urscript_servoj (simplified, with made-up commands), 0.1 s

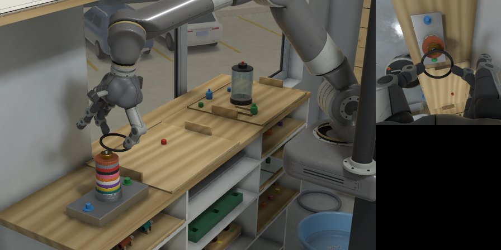R joints -43 29 17 79 -39 80 48, 456 496 175, 15 1 -99, 98 -14 15, 61, tips 0 -44 168, 30 102 174, 0 41 167, -30 106 172. Torso joints 664. Base. Camera -487 1555 812, 52 -76 -39, -82 -57 1
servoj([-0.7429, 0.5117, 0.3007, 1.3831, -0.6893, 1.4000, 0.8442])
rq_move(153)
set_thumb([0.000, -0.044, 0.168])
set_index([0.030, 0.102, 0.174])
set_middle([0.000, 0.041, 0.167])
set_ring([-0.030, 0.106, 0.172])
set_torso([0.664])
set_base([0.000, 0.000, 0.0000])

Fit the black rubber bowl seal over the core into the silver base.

servoj([-0.7721, 0.5487, 0.2991, 1.3250, -0.7062, 1.4257, 0.8428])
rq_move(178)
set_thumb([0.000, -0.037, 0.166])
set_index([0.030, 0.108, 0.170])
set_middle([0.000, 0.031, 0.165])
set_ring([-0.030, 0.108, 0.170])
